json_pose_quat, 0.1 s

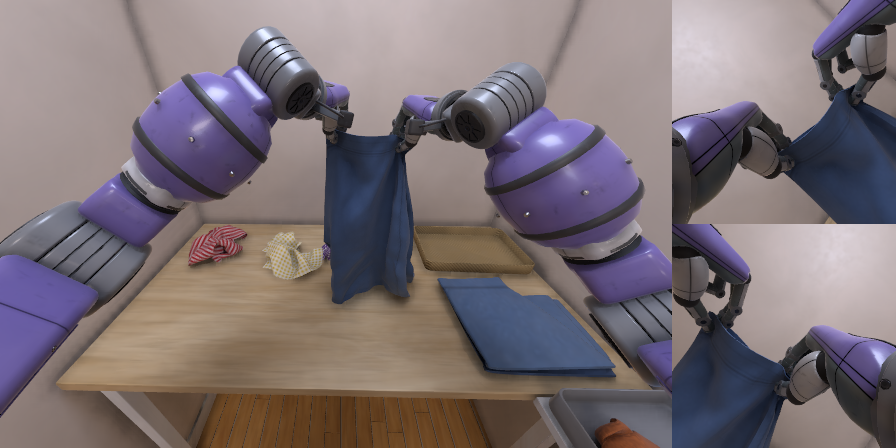R 670 -129 1235, 61 14 -78, 78 9 62, 1, tips 16 39 123, 24 55 126, 6 56 125, -10 43 56. L 678 2 1251, 60 -3 -80, -73 40 -56, 0, tips 16 -40 124, 24 -54 126, 6 -53 124, -10 -43 56. Base. Head 0 32. Camera 171 0 1352, 85 0 -52, 0 -100 0
{"right": {"position": [0.670, -0.129, 1.235], "rotation": [0.195, 0.617, 0.714, 0.269], "gripper": 0.001, "thumb": [0.016, 0.039, 0.123], "index": [0.024, 0.055, 0.126], "middle": [0.006, 0.056, 0.125], "ring": [-0.010, 0.043, 0.056]}, "left": {"position": [0.678, 0.002, 1.251], "rotation": [0.254, -0.517, 0.796, -0.186], "gripper": 0.000, "thumb": [0.016, -0.040, 0.124], "index": [0.024, -0.054, 0.126], "middle": [0.006, -0.053, 0.124], "ring": [-0.010, -0.043, 0.056]}, "base": [0.000, 0.000, 0.000], "head": [-0.001, 0.551]}

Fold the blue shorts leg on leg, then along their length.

{"right": {"position": [0.655, -0.109, 1.227], "rotation": [0.187, 0.624, 0.715, 0.254], "gripper": 0.000, "thumb": [0.018, 0.058, 0.115], "index": [0.021, 0.043, 0.120], "middle": [0.005, 0.046, 0.120]}, "left": {"position": [0.666, 0.021, 1.242], "rotation": [0.234, -0.519, 0.803, -0.179], "thumb": [0.017, -0.061, 0.115], "index": [0.021, -0.042, 0.120], "middle": [0.005, -0.044, 0.120], "ring": [-0.010, -0.042, 0.056]}}
